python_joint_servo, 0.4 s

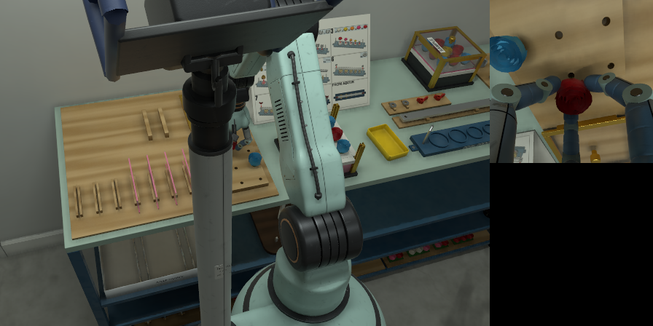R joints 0 33 107 0 32 -45, 462 -3 69, 0 0 -100, 72 69 0, 30, tips 0 -21 146, 21 12 146, -21 11 146. Torso joints 272. Base. Camera -389 317 1030, 60 -26 -75, -32 -94 7
arm.servo_j([0.008, 0.575, 1.871, 0.007, 0.554, -0.778])
arm.gripper.move(0.030)
arm.move_thumb(0.000, -0.021, 0.146)
arm.move_index(0.021, 0.012, 0.146)
arm.move_middle(-0.021, 0.011, 0.146)
torso.move(0.272)
base.move(0.000, 0.000, 0.000)

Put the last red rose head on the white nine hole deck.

arm.servo_j([0.011, 0.555, 1.874, 0.010, 0.570, -0.783])
arm.gripper.move(0.016)
arm.move_thumb(0.000, -0.010, 0.141)
arm.move_index(0.007, 0.004, 0.139)
arm.move_middle(-0.006, 0.004, 0.139)
